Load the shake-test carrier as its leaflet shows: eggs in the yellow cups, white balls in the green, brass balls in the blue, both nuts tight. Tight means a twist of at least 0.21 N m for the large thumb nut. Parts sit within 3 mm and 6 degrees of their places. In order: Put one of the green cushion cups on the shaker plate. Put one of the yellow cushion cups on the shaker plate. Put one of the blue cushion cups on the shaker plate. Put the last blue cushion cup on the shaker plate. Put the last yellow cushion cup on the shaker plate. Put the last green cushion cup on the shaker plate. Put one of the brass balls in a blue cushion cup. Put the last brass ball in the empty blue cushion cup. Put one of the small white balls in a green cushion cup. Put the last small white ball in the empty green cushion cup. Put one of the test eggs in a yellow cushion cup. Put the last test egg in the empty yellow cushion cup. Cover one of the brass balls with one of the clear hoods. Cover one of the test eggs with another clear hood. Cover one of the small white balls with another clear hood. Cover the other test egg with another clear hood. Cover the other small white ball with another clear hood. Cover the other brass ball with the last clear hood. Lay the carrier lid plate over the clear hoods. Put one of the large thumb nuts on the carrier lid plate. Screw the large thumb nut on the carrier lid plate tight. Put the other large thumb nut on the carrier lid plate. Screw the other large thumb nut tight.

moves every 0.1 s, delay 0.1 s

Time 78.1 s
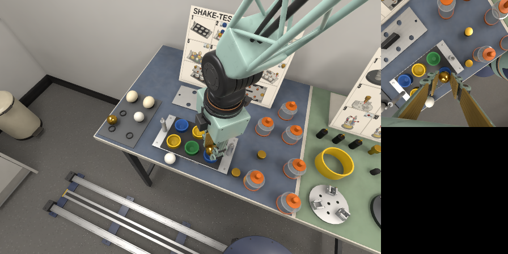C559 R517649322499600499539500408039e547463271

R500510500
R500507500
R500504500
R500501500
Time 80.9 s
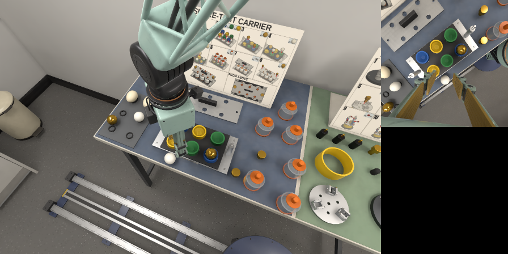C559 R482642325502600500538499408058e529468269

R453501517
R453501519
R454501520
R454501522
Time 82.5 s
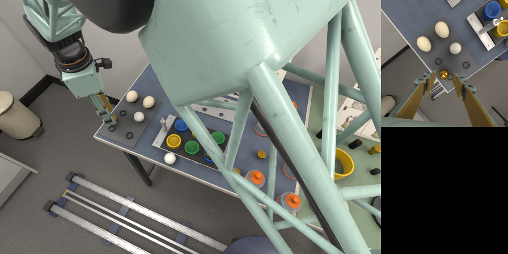C559 R422655359501600499539499408058e492504293

R501512500
R501507500
hold
hold
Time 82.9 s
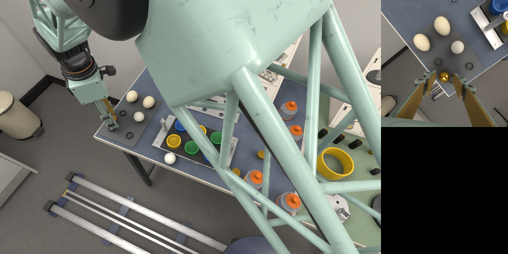C559 R422658359500600500539500408058e492504294

R500500500500500500474
hold
hold
hold
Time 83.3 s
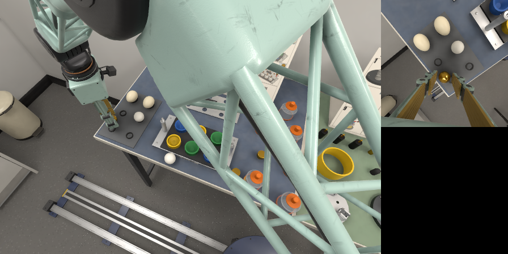C559 R422658359500600500539500408040e492504294

hold
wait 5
R500495500
R500489500
R500482500
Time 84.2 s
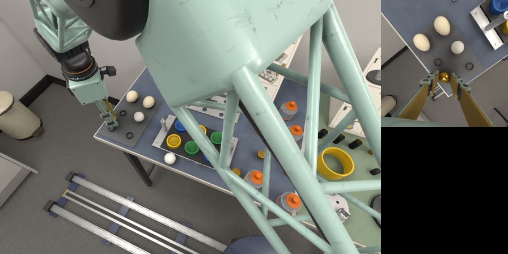C559 R422657359500600500539500408039e492503293

R500478500
R504472501
R511470504
R523477509
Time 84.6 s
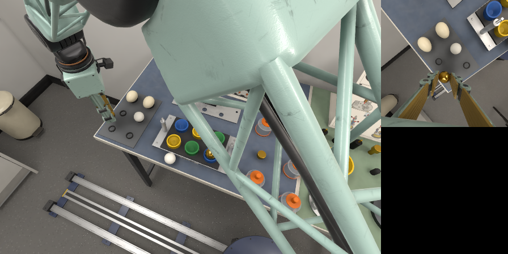C559 R423647359500600500539500408039e496498290

R535487513
R541494514
R542497515
R542498515
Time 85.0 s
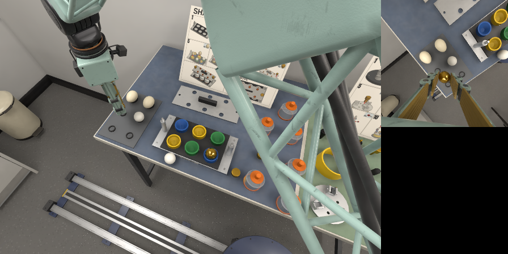C559 R438642364499600500539500408039e507492292

R542499515
R542498515
R542499514
R544500511
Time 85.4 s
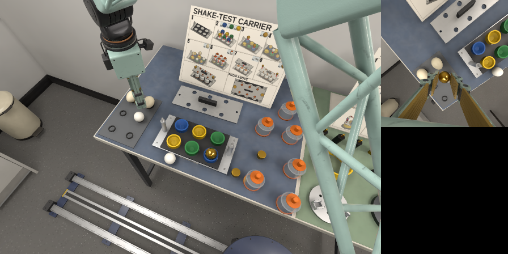C559 R458642371499600499539500408039e517488295

R545499507
R545498499
R544499490
R541498483
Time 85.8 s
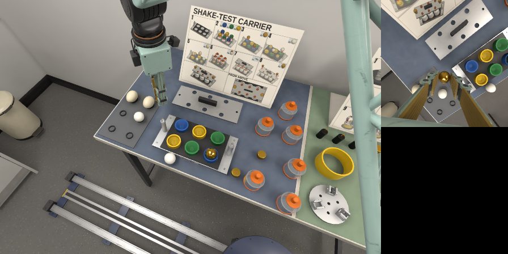C559 R477642371498600500538501408039e528482294

R537498477
R527499471
R517501467
R508507469
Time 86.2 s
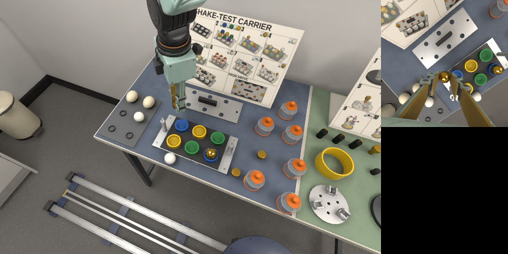C559 R489642361498600501538501408039e535475287

R503514476
R500519486
R500519493
R500514498
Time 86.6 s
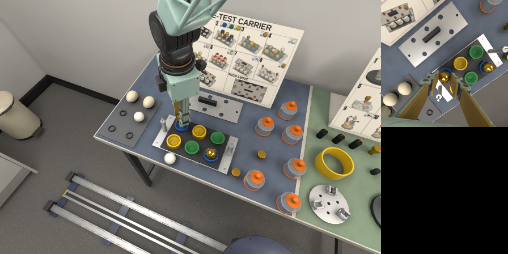C559 R490650352500600500539500408039e532476287

R500510499
R500507499
R500505499
hold
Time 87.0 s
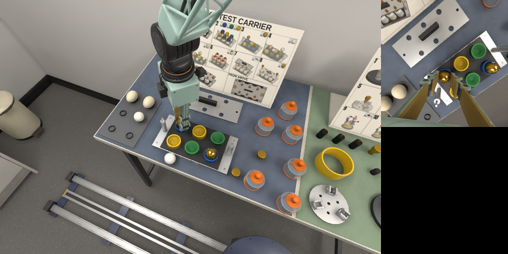C559 R490653352500600500539500408039e531478289

hold
R500499500
hold
hold
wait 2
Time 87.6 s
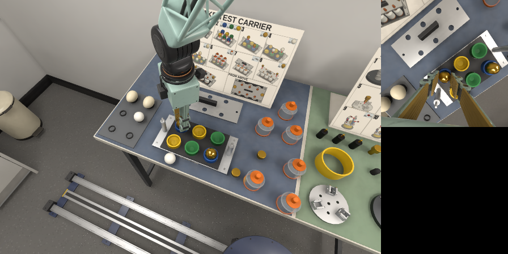C559 R490654352500600500539500408039e531478289

R500500500500500500515
R500500500500500500513
hold
R500499500
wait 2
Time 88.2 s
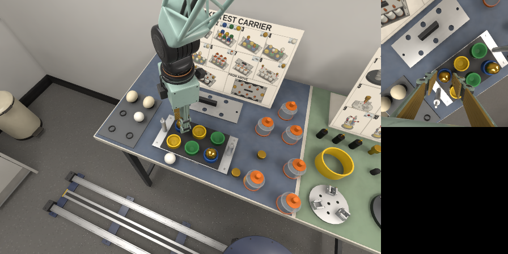C559 R490654352500600500539500408052e531478289

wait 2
R500498500
R500497500
R500494500
R500493500500500500504
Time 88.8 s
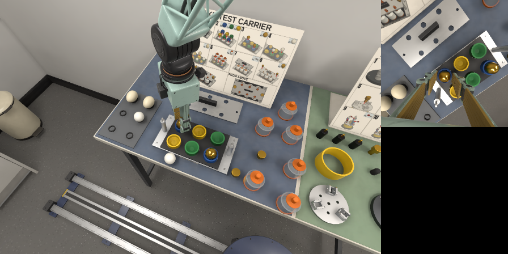C559 R490652352500600500539500408052e531477288

R500491500
R500489499
R499487497
R498486495
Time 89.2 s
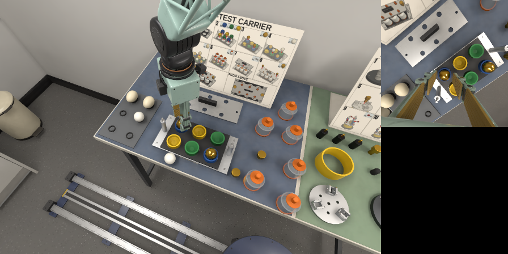C559 R490647352500600500539500408056e533475286

R498488493
R498490491
R497492488500499500500
R496494486500498500500
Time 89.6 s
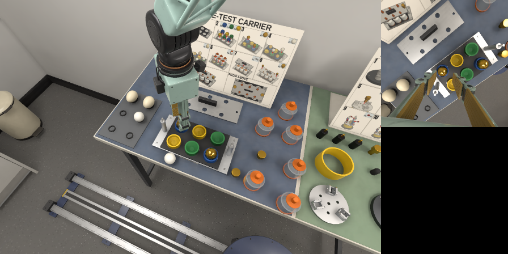C559 R489643347500600500539500408056e534472281

R495496485499494500500
R495499486499490500500
R496500485499488500500
R496500485500486500500
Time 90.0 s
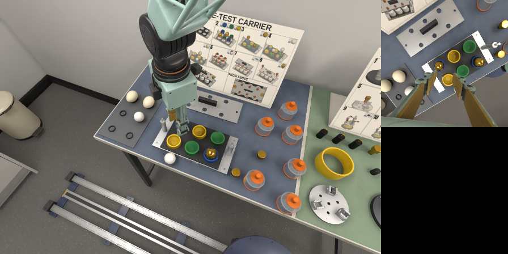C559 R487642341500600500550500414056e533470277

R496500485500485500500
R496500484499484500500
R496500484499483500500
R496500485499483500500
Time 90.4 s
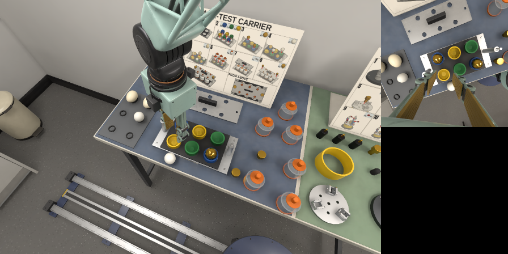C559 R485642334500600500572500431056e533468273

R496500485499483500500
R496500485499484500500
R496500485500485500500
R496500485500486500500
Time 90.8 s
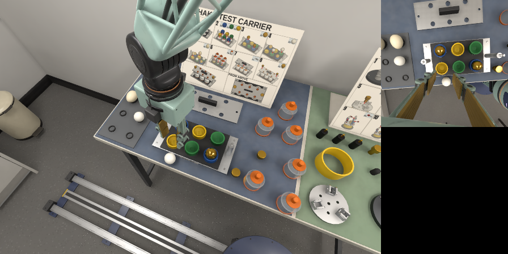C559 R483642328500600500585500447056e532467269

R496501485499487500500
R496504486499489500500
R496507488499494500500
R497509489499497500500
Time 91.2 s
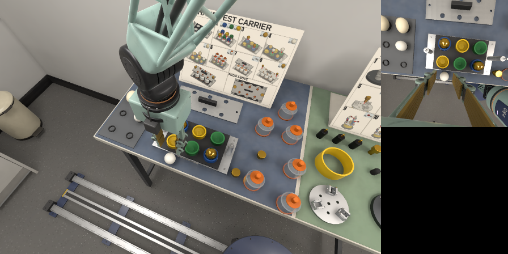C559 R482644322501600500592500461056e530467267

R498511491
R498513493
R499515496
R499515498
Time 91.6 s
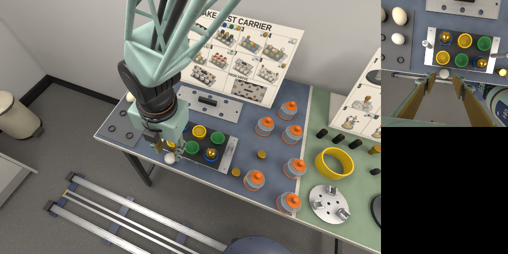C559 R481650319501600500593499462056e527469269

R500515499
R500514500
R500513501
R500511500
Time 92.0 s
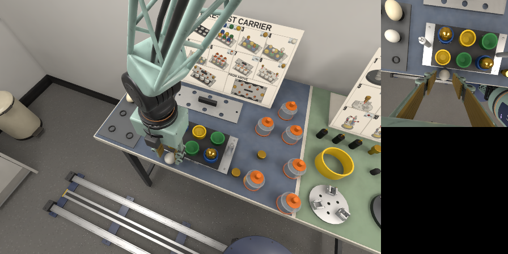C559 R481655319501600499592499462056e524472273

R500509500
R500507500
R500505500
R500504500
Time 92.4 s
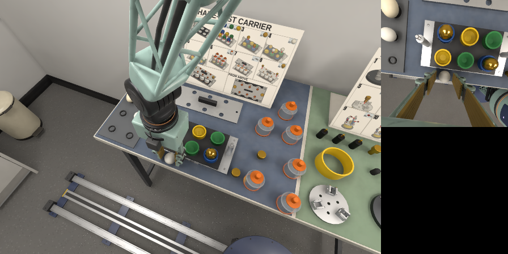C559 R481659319501600499592499462056e522473274

hold
hold
R500500500500500501481
R500500500
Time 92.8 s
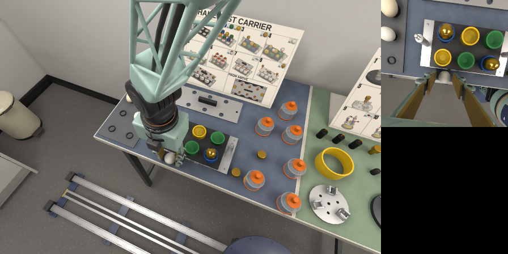C559 R481659319500600499592500462056e522473275

hold
hold
hold
hold
hold
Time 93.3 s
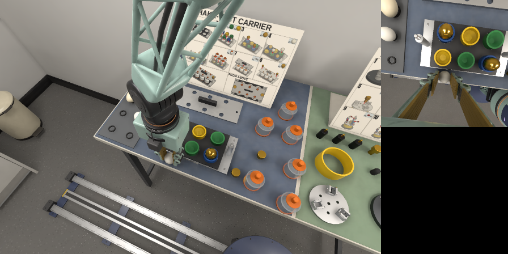C559 R481659319500600499592500462039e522473275

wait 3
R500493500
R500486500
R502477500
R505474502
R516474508
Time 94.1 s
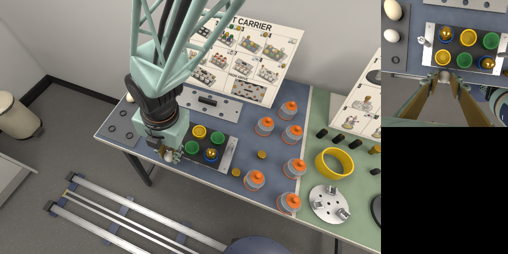C559 R482651320499600500592500462039e527469270

R527480514500500499500
R535491517
R534501517
R528511514
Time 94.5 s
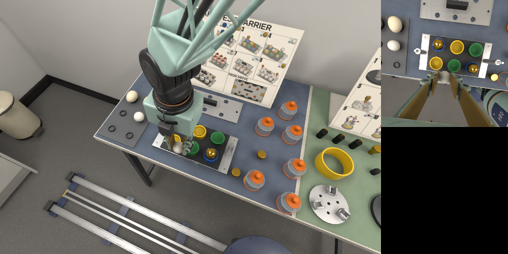C559 R495646326499600500592501462039e537466270

R519516509
R509517505
R503515502
R501510500
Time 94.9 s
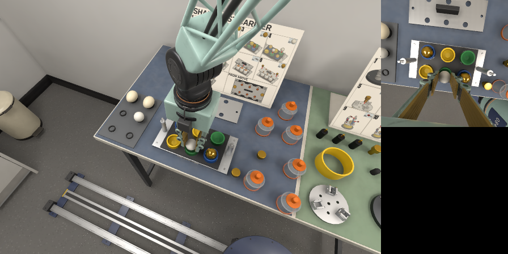C559 R500651329499600499592500462039e536469276

R500506500
R500503500
hold
hold
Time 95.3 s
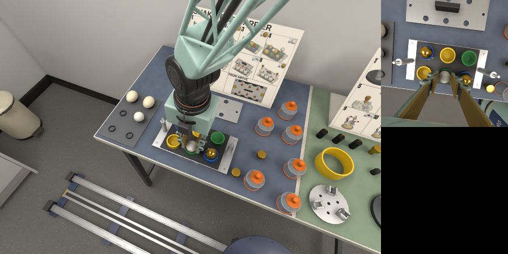C559 R500654329500600500593500462039e535469277

hold
R500500500500500500511
hold
hold
hold
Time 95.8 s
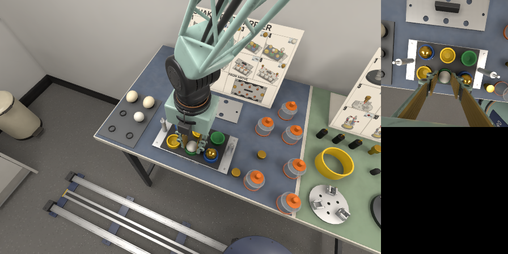C559 R500654329500600500593500462050e535469277

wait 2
R500495500
R499490500500500500506
R497483499
R492481500
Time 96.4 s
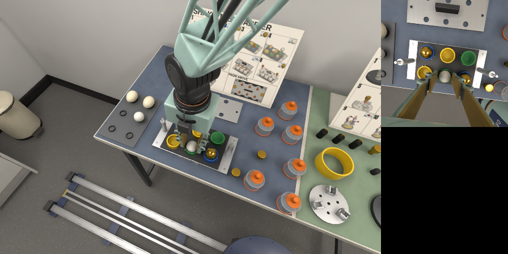C559 R499650329500600500593500462053e537467274

R483482500
R472486501
R462493501
R455498502
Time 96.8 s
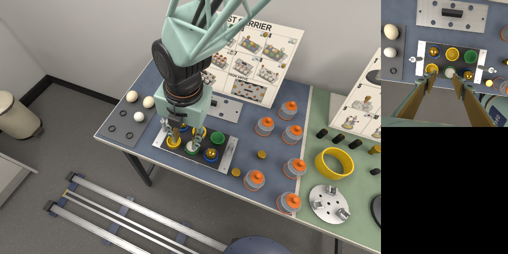C559 R491644329500600500592500462056e534467271

R452501505
R453500509
R454501513
R456501517
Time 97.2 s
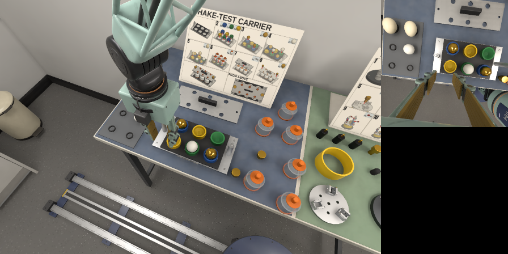C559 R471643332502600500592498462056e522473273

R459501522
R463501527
R470501534
R478501541
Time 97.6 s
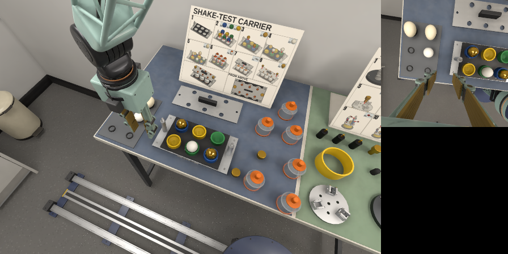C559 R454643342502600499592498462056e513481281

R485503543
R489508540
R493516530
R496523519
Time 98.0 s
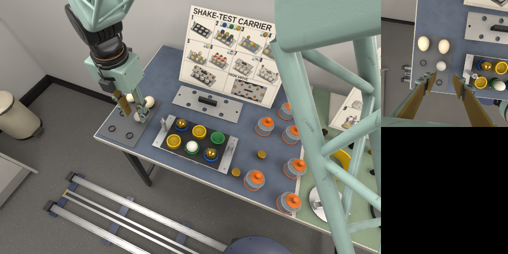C559 R448647360501600498593498462056e509490291

R498525509
R500522504
R502516501
R501511500
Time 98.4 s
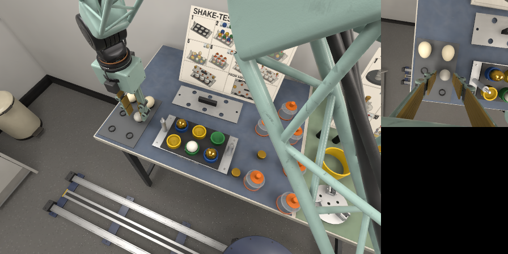C559 R447656362501600499593499462056e506495295

hold
R500502500
hold
R500500500500500500481
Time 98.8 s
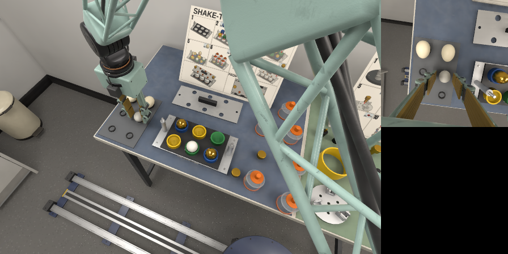C559 R448657362500600500593500462056e506495296

hold
hold
hold
hold
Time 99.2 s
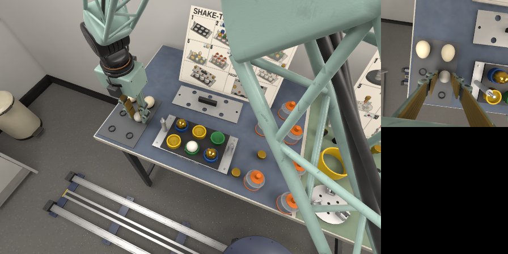C559 R448657362500600500593499462039e506495296

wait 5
R500496500
R500491500
R500484500
R501480500
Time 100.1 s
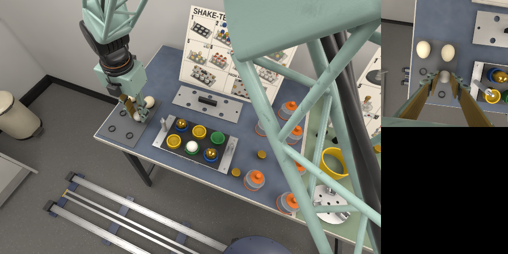C559 R448654362500600500593500462039e507493294

R504475501
R509474504
R521478509
R532487514
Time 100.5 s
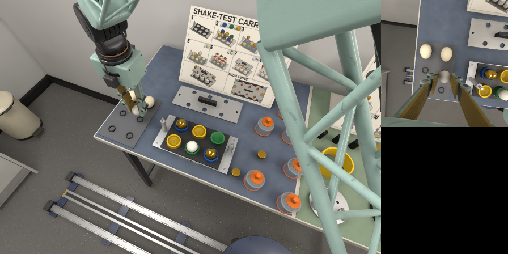C559 R450644363500600500593500462039e513488291

R538494517
R539498516
R541501512
R541501506
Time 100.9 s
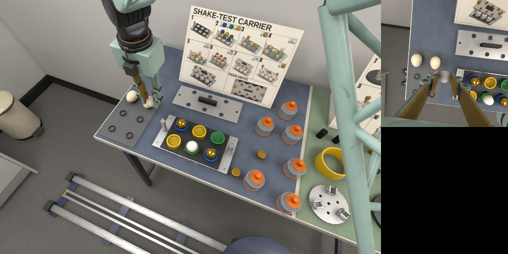C559 R469642370499600499593500462039e523485294

R541499496
R540499488
R540499483
R540500482
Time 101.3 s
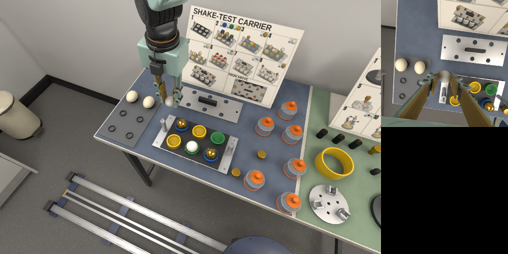C559 R484642367499600500593501462039e533478291

R539500481
R538500480
R536499478
R535500476
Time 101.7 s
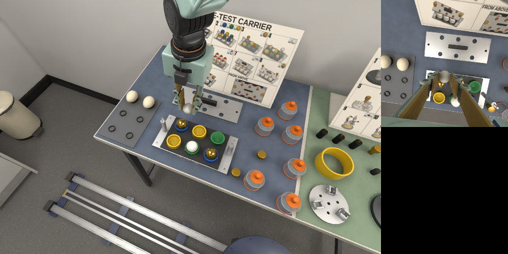C559 R502642357499600500593501462039e542472285

R533500473
R532500471
R530500471
R527502474
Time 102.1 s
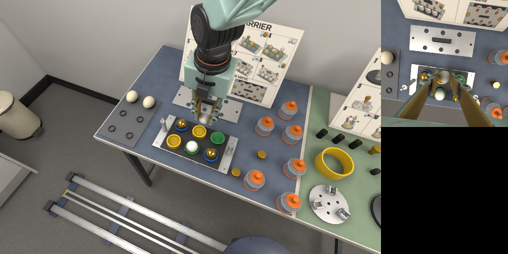C559 R516642345499600501593501462039e549466278

R521509479
R515516484
R509519491
R504518495
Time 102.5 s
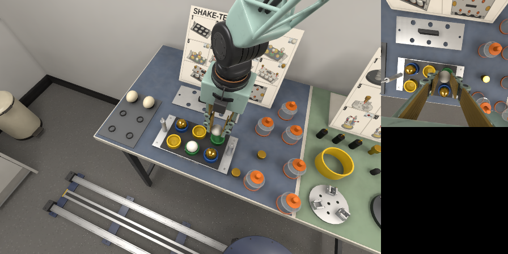C559 R523647338499600500593501462039e551465278

R502514498
R500511499
R500507500
R500505501
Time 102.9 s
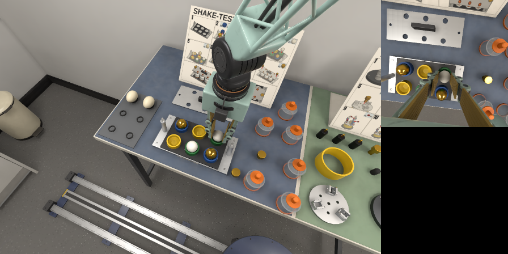C559 R523652338500600500593500462039e549468282

R500503501
hold
hold
hold
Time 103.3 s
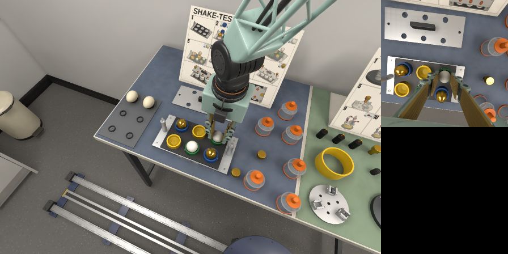C559 R523653338500600500593499462039e549468282

hold
R500500500500500500511
hold
hold
hold
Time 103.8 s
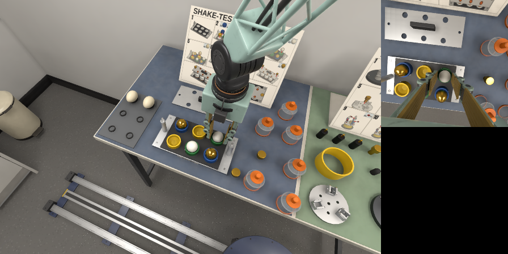C559 R523653338500600500593499462050e549468282

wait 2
R500495500
R500490500
R500484500
R498481502
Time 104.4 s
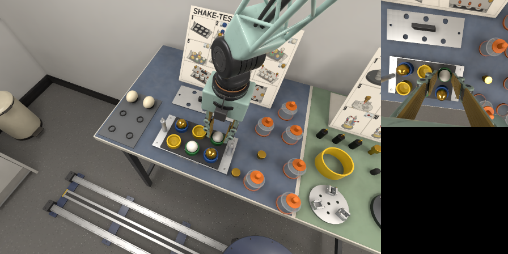C559 R523649338500600500593500462050e550466279

R492478506
R484479512500500500508
R475485518503500499500
R468492523506500497500
